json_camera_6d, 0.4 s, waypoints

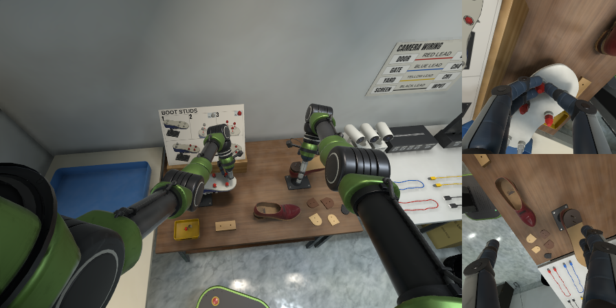R 292 51 903, 0 60 80, 28 -76 58, 126, tips 0 -75 146, 12 74 147, -12 74 147. L -23 92 1030, -3 55 84, 48 74 -47, 5, tips 0 16 145, 12 -4 145, -12 -8 146. Base. Camera 1841, 0 -60 -80
{"right": {"position": [0.292, 0.051, 0.903], "rotation": [-0.959, -0.225, 0.172, 0.283, -0.764, 0.580], "gripper": 0.126, "thumb": [0.000, -0.075, 0.146], "index": [0.012, 0.074, 0.147], "middle": [-0.012, 0.074, 0.147]}, "left": {"position": [-0.023, 0.092, 1.030], "rotation": [0.878, -0.386, 0.283, 0.478, 0.744, -0.468], "gripper": 0.005, "thumb": [0.000, 0.016, 0.145], "index": [0.012, -0.004, 0.145], "middle": [-0.012, -0.008, 0.146]}, "base": [0.000, 0.000, 0.000]}

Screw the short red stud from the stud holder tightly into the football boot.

{"right": {"position": [0.292, 0.051, 0.904], "rotation": [-0.959, -0.224, 0.172, 0.283, -0.764, 0.581], "gripper": 0.126, "thumb": [0.000, -0.075, 0.146], "index": [0.012, 0.074, 0.147], "middle": [-0.012, 0.074, 0.147]}, "left": {"position": [-0.024, 0.091, 1.031], "rotation": [0.827, 0.448, -0.340, -0.561, 0.701, -0.439], "gripper": 0.000, "thumb": [0.000, 0.003, 0.140], "index": [0.012, -0.001, 0.143], "middle": [-0.012, -0.001, 0.143]}, "base": [0.000, 0.000, 0.000]}
